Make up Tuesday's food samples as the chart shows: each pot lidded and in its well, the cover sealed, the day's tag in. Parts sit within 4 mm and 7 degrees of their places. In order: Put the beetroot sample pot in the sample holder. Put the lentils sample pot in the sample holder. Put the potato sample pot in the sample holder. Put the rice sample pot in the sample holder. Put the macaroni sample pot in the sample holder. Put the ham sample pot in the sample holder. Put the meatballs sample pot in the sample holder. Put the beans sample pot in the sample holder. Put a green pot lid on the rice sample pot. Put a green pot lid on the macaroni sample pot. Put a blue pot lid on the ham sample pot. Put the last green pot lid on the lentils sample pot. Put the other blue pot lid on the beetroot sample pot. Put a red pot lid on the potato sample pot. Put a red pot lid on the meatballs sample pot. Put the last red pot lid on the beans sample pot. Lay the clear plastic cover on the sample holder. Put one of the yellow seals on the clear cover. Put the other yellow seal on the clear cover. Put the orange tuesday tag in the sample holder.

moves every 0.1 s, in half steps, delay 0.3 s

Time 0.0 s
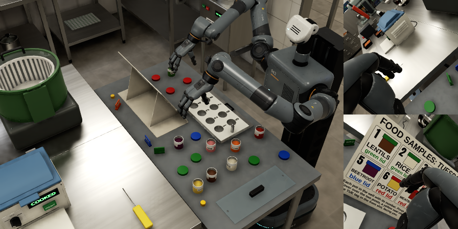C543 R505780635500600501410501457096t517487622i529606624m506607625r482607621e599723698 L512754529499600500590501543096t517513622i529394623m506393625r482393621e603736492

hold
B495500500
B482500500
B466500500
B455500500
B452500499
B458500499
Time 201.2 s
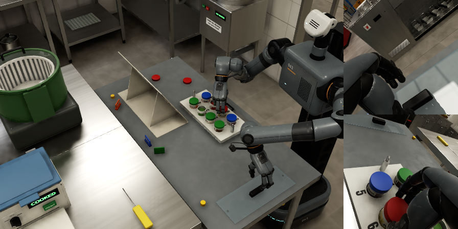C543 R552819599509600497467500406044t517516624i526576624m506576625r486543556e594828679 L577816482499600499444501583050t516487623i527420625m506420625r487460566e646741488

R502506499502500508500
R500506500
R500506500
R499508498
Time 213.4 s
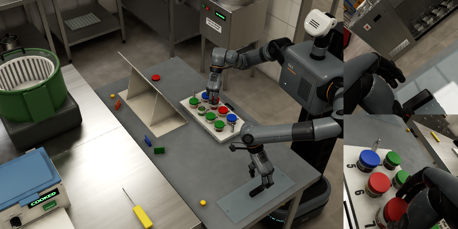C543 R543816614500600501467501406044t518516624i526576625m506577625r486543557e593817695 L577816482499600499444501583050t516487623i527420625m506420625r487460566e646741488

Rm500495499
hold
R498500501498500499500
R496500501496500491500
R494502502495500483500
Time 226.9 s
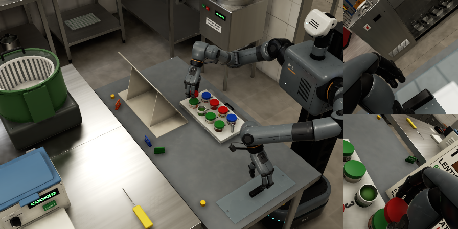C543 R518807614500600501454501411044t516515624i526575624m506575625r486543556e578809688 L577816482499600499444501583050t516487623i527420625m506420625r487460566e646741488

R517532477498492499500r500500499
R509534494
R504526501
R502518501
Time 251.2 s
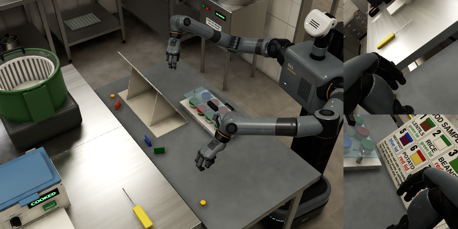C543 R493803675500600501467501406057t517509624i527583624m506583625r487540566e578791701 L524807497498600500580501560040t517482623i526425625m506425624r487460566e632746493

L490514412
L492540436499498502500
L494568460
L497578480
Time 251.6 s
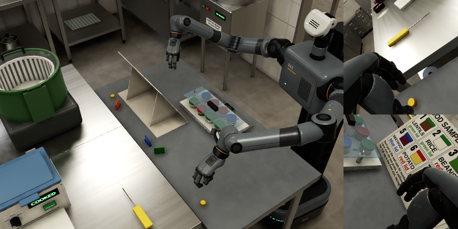C543 R493803675500600501467501406057t517509624i527583624m506583625r487540566e578791701 L521808477499600500580501561040t517482623i526425625m506425624r487460566e630751493

L498572494
L501558502
L499542504
L501528502
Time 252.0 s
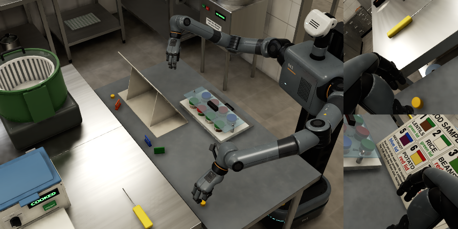C543 R493803675500600501467501406057t517509624i527583624m506583625r487540566e578791701 L520821469498600500579502561040t517482623i526425625m506425624r487460566e628759494

L500520500
L498514501
L498510501
hold
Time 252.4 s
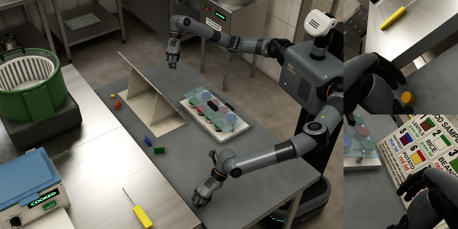C543 R493803675500600501467501406057t517509624i527583624m506583625r487540566e578791701 L520830469498600500579502561040t517482623i526425625m506425624r487460566e627763494

hold
hold
L502504499t500496500i500504500m500504500
L502508499t500492500m500503500
L502508499t500498500i500502500m500501500
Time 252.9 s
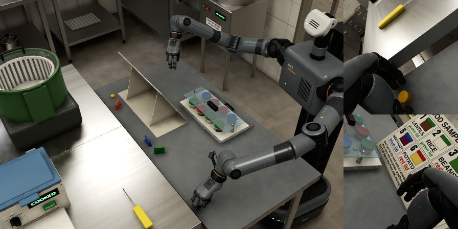C543 R493803675500600501467501406057t517509624i527583624m506583625r487540566e578791701 L519832469498600500579502561040t517482623i526425625m506425624r487460566e626764495

L501504502t500497500i500502500m500501500
L501502502t501489498i499507499m500506499r500500498
Lt500499500i500501500m500501500r500500501
Lt500503500i500499500m500500501r500500501
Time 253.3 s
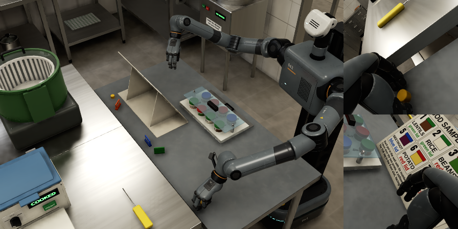C543 R493803675500600501467501406057t517509624i527583624m506583625r487540566e578791701 L520833469498600500579502561033t517477623i526428625m506427624r487460566e626765495

Lm500498501r500500501
Lt500500501i500502500m500502500
Lt500493501i500504500m500508500
Lt500493500i500504500m500505500
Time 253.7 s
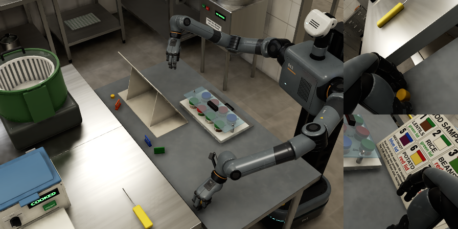C543 R493803675500600501467501406057t517509624i527583624m506583625r487540566e578791701 L520833469498600499579502561029t517475623i526430624m506429624r487460567e626765495

Lt500495500i500504500m500505500
Lt500496500i500504500m500505500
Li500504500
Lt500496499i500502500m500502499
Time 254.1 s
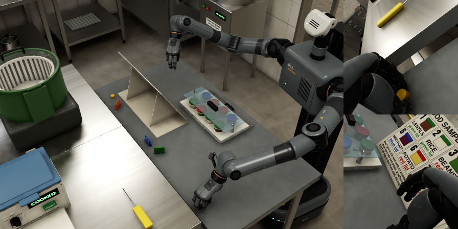C543 R493803675500600501467501406057t517509624i527583624m506583625r487540566e578791701 L520833469498600500579502561020t517471624i525434624m506434625r487460567e626765495

Lt501486495i500505498m500505497r500500497
Lt502481493i499507497m500507496
Lt501485495m500507497r500500497
Lt501485495i499509498m500509497r500500497
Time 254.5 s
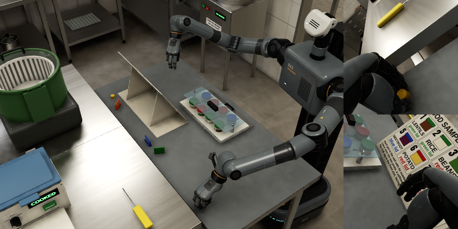C543 R493803675500600501467501406057t517509624i527583624m506583625r487540566e578791701 L520833469498600500579502561016t517469624i525436625m506437625r487460567e626765495

Lt501484495i499510498m500510497r500500497
Lt502483494i499510497m500510496r500500497
Lt501484494m500509496r500500497
Lt501485496i499507498m500508497
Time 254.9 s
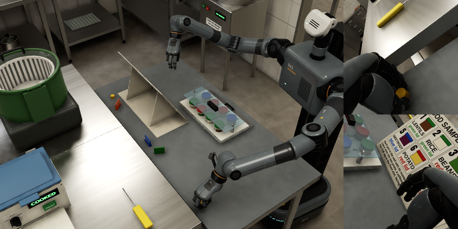C543 R493803675500600501467501406057t517509624i527583624m506583625r487540566e578791701 L520833469498600500579502561013t517466623i525437624m506437624r487460562e626765495

Lt501487496m500506498r500499497
Li500506498
Lt501489496i500505498
Lt501490497m500505498r500499499
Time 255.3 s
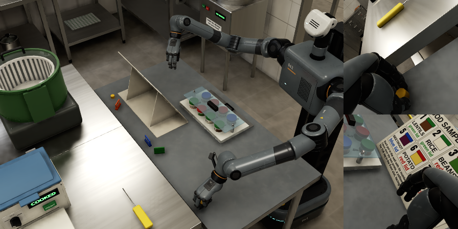C543 R493803675500600501467501406057t517509624i527583624m506583625r487540566e578791701 L520833469498600500579502561012t517467623i525438624m506438624r487460559e626765495

Lt501491497i500504499
Lt501490497r500499499
L500496500t501489497i500505499m500506498r500499499
L502478499
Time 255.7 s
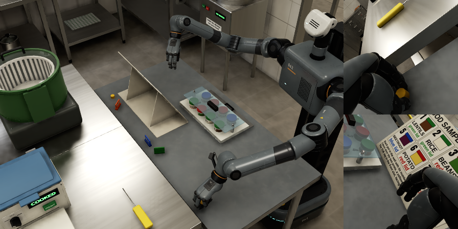C543 R493803675500600501467501406057t517509624i527583624m506583625r487540566e578791701 L520833469498600500579502561012t517467623i525438624m506438624r487458557e626765495

L501456498
L502436499
L502422501t500491497
L503414505
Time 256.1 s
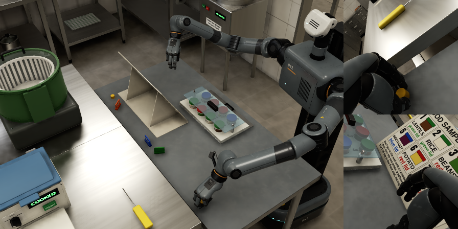C543 R493803675500600501467501406057t517509624i527583624m506583625r487540566e578791701 L520830469498600499579502561012t517466623i525437624m506438625r486457556e627764494

L505416513
L515436535502506499500
L526458561502512499500e533460485
L533480578499514498500e537464484
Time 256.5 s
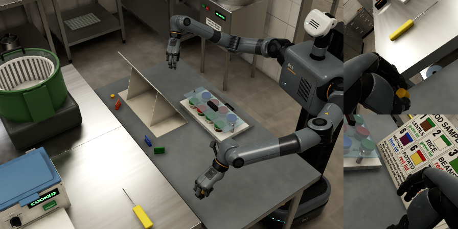C543 R493803675500600501467501406057t517509624i527583624m506583625r487540566e578791701 L520813470498600499579502561013t517467623i525438624m506438625r486457556e629757493

L536492584499514498500
L536500584500514500500
L538504581502514499500
L540504583501514498500
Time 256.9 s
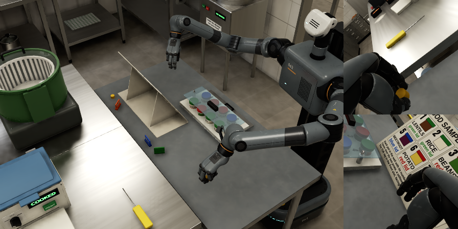C543 R493802675500600501467501406057t517509624i527583624m506583625r487540566e578791701 L526806483498600499584502554013t517467623i525438624m506438624r486457556e635749491

L540502585501514498500
L539502587500514500500
L535502586500514500500
L533500587501514498500
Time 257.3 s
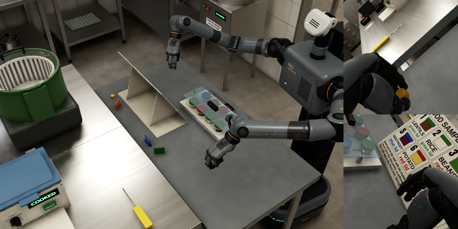C543 R493803675500600501467501406057t517509624i527583624m506583625r487540566e578791701 L534806501498600500589502546012t517467623i525438624m506438624r486457556e642745488

L532498585501512498500
L534500584500512500500
L537502586500514500500e498484507
L536502584502514499500
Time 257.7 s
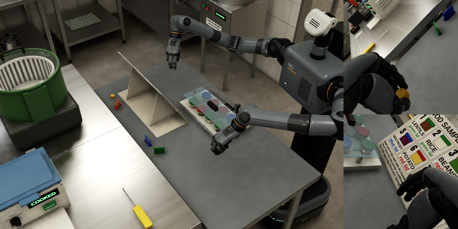C543 R493803675500600501467501406057t517509624i527583624m506583625r487540566e578791701 L542806520498600500593502536012t517467623i525438624m506438624r486457556e644743487

L534498584501514498500
L534498584499514498500
L534500584500514500500
L534500584500514500500
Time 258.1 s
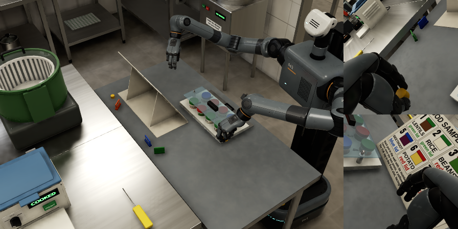C543 R493803675500600501467501406057t517509624i527583624m506583625r487540566e578791701 L549806538498600500596502527012t517467623i525438624m506438624r486457556e643740489

L534498582500514500500
L530498577500514500500
L527504565501512498500
L519516541501508498500
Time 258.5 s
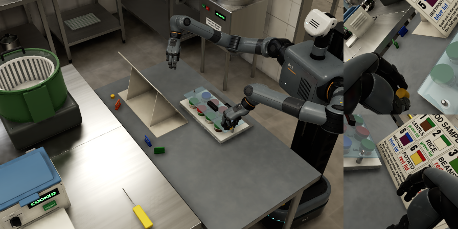C543 R493803675500600501467501406057t517509624i527583624m506583625r487540566e578791701 L557806556498600500599502517012t517467623i525438624m506438624r486457556e639739492

L511524520
L506526507e491502506
L502520501
L500512500
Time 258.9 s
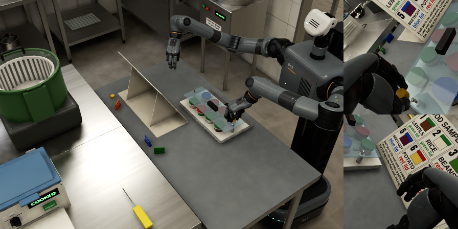C543 R493803675500600501467501406057t517509624i527583624m506583625r487540566e578791701 L562808568498600500600501510012t517467623i525438624m506438624r486457556e633738495

L500506500
L500504500
hold
hold
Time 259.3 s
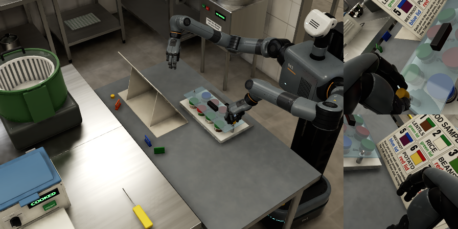C543 R493803675500600501467501406057t517509624i527583624m506583625r487540566e578791701 L562812568499600501600501510012t517467623i525438624m506438624r486457556e632739496

hold
L501502498503500505500
L500504494506500509500t501492498i500504499m500506497
L500504494
L499504496
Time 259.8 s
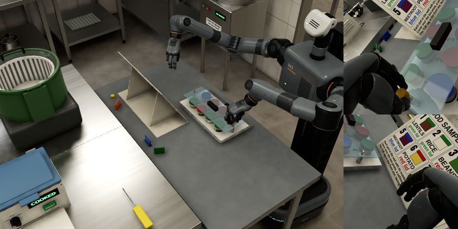C543 R493803675500600501467501406057t517509624i527583624m506583625r487540566e578791701 L562812568499600501600501510012t517467623i525438624m506438624r486457556e632739496

hold
L499502502
Lt500490497m500505498
hold
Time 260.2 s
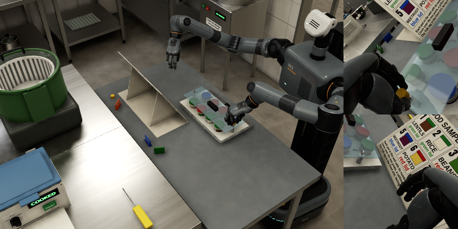C543 R493802675500600501467501406057t517509624i527583624m506583625r487540566e578791701 L562813567495600504599505510013t517467623i525438624m506439624r486457556e634740494

L502500499
hold
hold
L500500500502500501500
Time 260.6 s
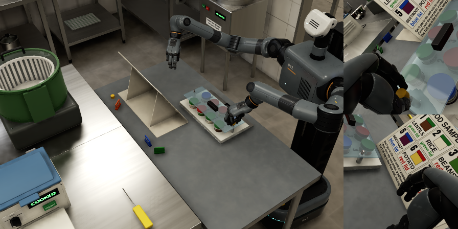C543 R493803675500600501467501406057t517509624i527583624m506583625r487540566e578791701 L562814568495600503599505510012t517467623i525438624m506438624r486457556e633740494

L500502500504500501500
L502504499
L502506499
L500506500
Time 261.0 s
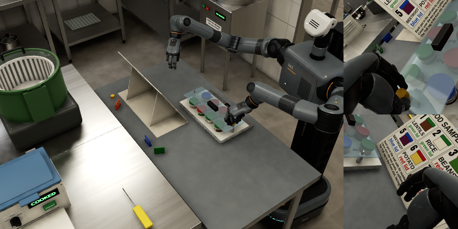C543 R493803675500600501467501406057t517509624i527583624m506583625r487540566e578791701 L562814568494600505599505510012t517467623i525438624m506438624r486457556e634740494

L500506500
L502508499
L502506499
L500506500
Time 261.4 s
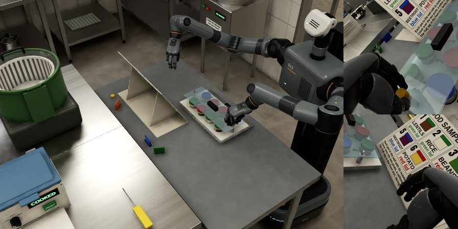C543 R493803675500600501467501406057t517509624i527583624m506583625r487540566e578791701 L562815568494600505599505510012t517467623i525438624m506438624r486457556e634741494

hold
L502504499
L502504499
hold
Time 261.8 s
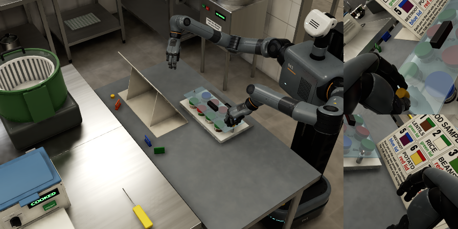C543 R493803675500600501467501406057t517509624i527583624m506583625r487540566e578791701 L562816568495600505599505510012t517467623i525438624m506438624r486457556e633742494

L500506500i500505499
hold
L500506500
hold
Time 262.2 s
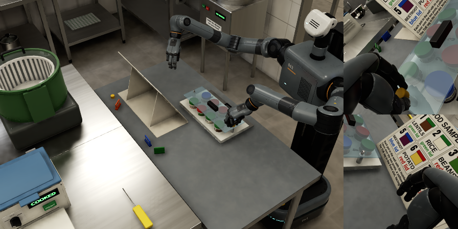C543 R493803675500600501467501406057t517509624i527583624m506583625r487540566e578791701 L562816568494600505599505510012t517467623i525438624m506438624r486457556e633742494

hold
L500504500t500496499i500502499m500503499
L500502500t501500500i500501500m500501500
L500500500t500501500i500499500m500499500
L500496500t500502500i500498500m500498500
L500488500497500497500t500502500i500497500m500497500
L498478501495500495500t500502500i500497500m500497500
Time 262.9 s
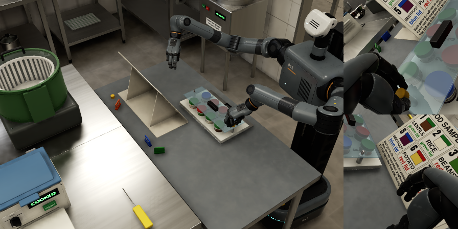C543 R493803675500600501467501406057t517509624i527583624m506583625r487540566e578791701 L562816568494600505599505510013t517468623i525438625m506438624r486457556e633742494

L497474503493500496500t500503500i500496500m500497500
L497478503493500498500t500499500i500503500m500502500r500503511
L498488501t500496500i500505500m500504500
L498498499499500498500t500496500
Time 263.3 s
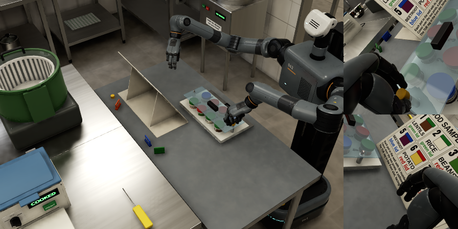C543 R493803675500600501467501406057t517509624i527583624m506583625r487540566e578791701 L562813568497600503599503510019t517470623i525434625m506434624r486457556e633740495

Li500505500m500504500
Lt500497500i500505500m500504500
Li500505500m500504500
Li499505500m500504501
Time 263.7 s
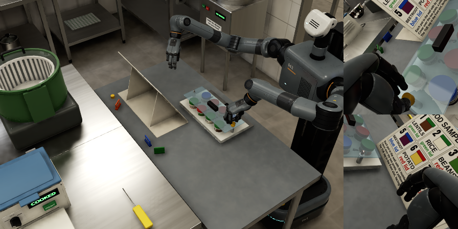C543 R493803675500600501467501406057t517509624i527583624m506583625r487540566e578791701 L561811568498600500600502510013t517467623i525438625m506438624r487460567e632739496

Lt500497500i499505500m500504500
Li499505500m500505500
Lt500497501m500506500
Lt500497501
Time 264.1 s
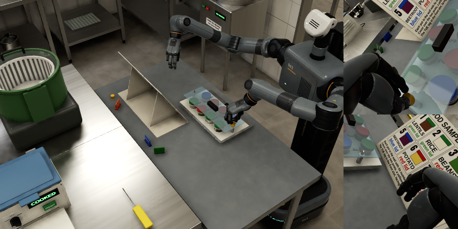C543 R493803675500600501467501406057t517509624i527583624m506583625r487540566e578791701 L561811568498600501600502510005t517465623i524444625m506442625r487460567e632739496

Lt500496501m500503500
L499498498t500498499i500501499
Lt500491497i500505498m500504498r500499499
Lt501485494i499508497m500506496r500500497
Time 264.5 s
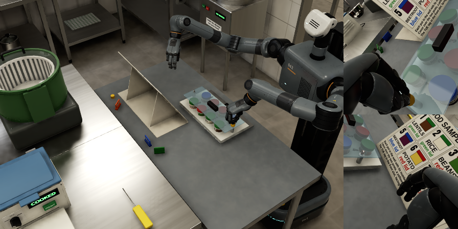C543 R493803675500600501467501406057t517509624i527583624m506583625r487540566e578791701 L561811568498600501600502510000t517462624i524448625m506448625r487460567e632739496

L502502499t504471486i499515493m500513492
Lt504471486i499516493r500500497
L500504500m500512493r500500497
L500506500r500500497
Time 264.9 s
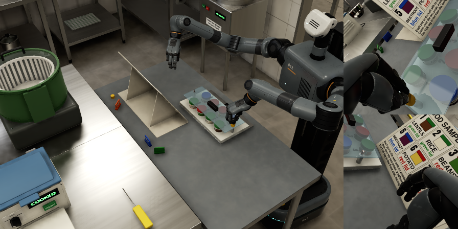C543 R493803675500600501467501406057t517509624i527583624m506583625r487540566e578791701 L561811568498600501600502510000t516458623i524449625m506451623r487460565e632739496

L500506500r500500497
L500504500m500511494r500500497
L500506500t504475487
Li499515493m500510494r500499498
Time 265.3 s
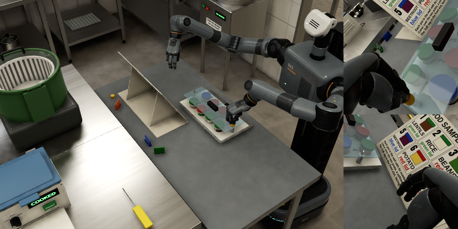C543 R493803675500600501467501406057t517509624i527583624m506583625r487540566e578791701 L561812568498600501600502510000t516456622i524449625m506452623r487460562e632739496

L500508500t504477488r500499498
L500510500t504476488
L502512499t504475488r500499499
Lt505474487i499516493
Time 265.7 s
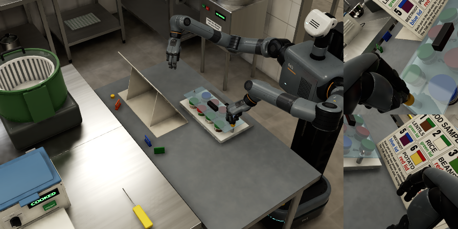C543 R493803675500600501467501406057t517509624i527583624m506583625r487540566e578791701 L561812568498600501600502510000t516456622i524449625m506452623r487459559e632739496

L502512499i499515493r500499499
L502512499t504475488r500499499
hold
hold
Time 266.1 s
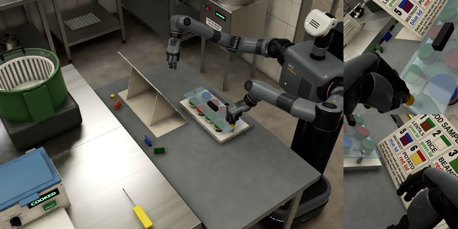C543 R493802675500600501467501406057t517509624i527583624m506583625r487540566e578791701 L561813568497600501599502510000t516456622i524449625m506452623r486458557e632740496

R498498499 L502508499
R498488499e500488500 L502500499t504476488i499514493e496488501
R500474500e500474500 L502486499e496474501
R502460501e502460501 L500466500e498460501
R502452501e500454500 L502450499t505474486i499516493m500511493e500454500
R500442500e498448499 L502440499e502448499
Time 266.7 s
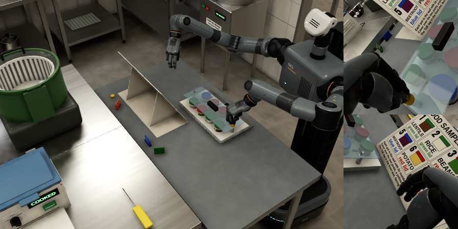C543 R493801675500600501467501406057t517509624i527583624m506583625r487540566e577790701 L561812568498600501600502510000t516456622i524449624m506452623r486457556e632739496

R499446498e498450501 L500446500e502450501
R500454500e500456500 L500454500t504475487e501456502
R500460500e500460500 L500460500e500460500
R500460500e500460500 L500460500e498460501
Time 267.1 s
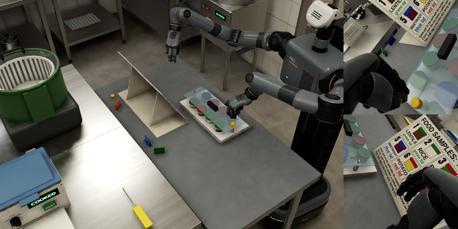C543 R493790675500600501467501406057t517509624i527583624m506583625r487540566e577781701 L561801568498600501600502510000t516455622i524448625m506452623r486457556e632729496

R502458499e500458500 L500458500t504475488i499516493m500510494e500458500
R502458499e500458500 L500458500e500458500
R500458500e500458500 L500458500t504476488i499515493e500458500
R500460500e500458500 L500460500t504477489i499514494m500509495e500460500
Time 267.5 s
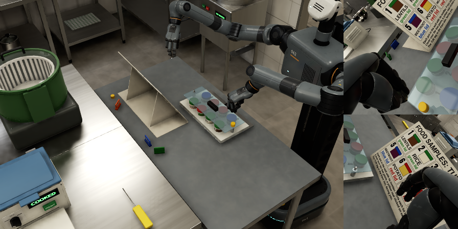C543 R493781675500600501467501406057t517509624i527583624m506583625r487540566e577772701 L561792568498600501600502510000t516456622i524448625m506452623r486457556e632720496

R500460500e500458500 L500460500t504478490r500500501e500460500
R500460500e500460500 L502462499t504478489e500460500
R500464500e502462499 L502464499t504479490i499513494m500508495e498462501
R500474500e504468501 L500474500e496466501
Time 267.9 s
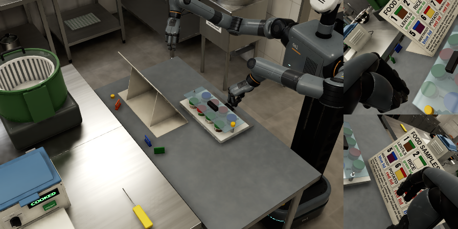C543 R493772675500600501467501406057t517509624i527583624m506583625r487540566e577762701 L561783568498600501600502510000t516456622i524449625m506452623r486457556e632711496

L500488500t504478490i499514494m500509495
R500498500 Lt504477488i499515493m500509494
hold
Lt504477488i499514493
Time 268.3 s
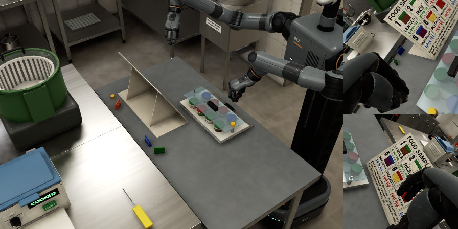C543 R493765675500600501467501406057t517509624i527583624m506583625r487540566e577754701 L561777568498600501600502510000t516456622i524448625m506452623r486457557e631703496

Lt505474487i499516493m500511494
R502498499t500502500i500498500m500498500
R508496490500498500500t500505500i499495500m500495500 L506494492500494500500t503482491i499510495m500505496r500501501
R515494480500494500500m500495500 L514490482500486500500t501501499i501495500m500491501r500501505
R524492467500492500500t500505500i500495500m500495500 L522486472500478500500t500517501i501485500m500483502r500502507
